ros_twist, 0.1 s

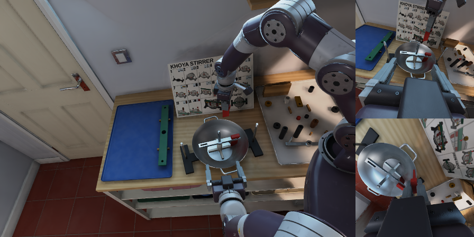R 412 -419 214, 0 0 -100, -10 -99 0, 15. L 381 -131 228, 29 -87 -40, -95 -32 0, 94. Base. Camera 338 150 937, 30 -52 -80, -95 -27 -18

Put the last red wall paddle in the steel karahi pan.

right_twist: {linear: {x: 0.044, y: 0.022, z: 0.000}, angular: {x: 0.08, y: -0.03, z: -0.64}}
right_gripper: {position: 0.000}
left_twist: {linear: {x: 0.000, y: 0.000, z: 0.000}, angular: {x: 0.00, y: 0.00, z: 0.00}}
left_gripper: {position: 0.094}
cmd_vel: {linear: {x: 0.000, y: 0.000}, angular: {z: 0.00}}
